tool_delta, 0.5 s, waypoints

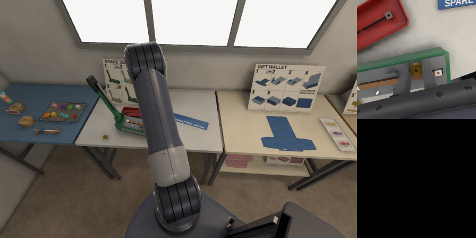R -150 717 579, 0 100 0, 98 0 -19, 24. Base. Camera 1551, 0 77 64, 100 0 0

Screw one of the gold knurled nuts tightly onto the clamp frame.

R500500500500500636489 B500500500
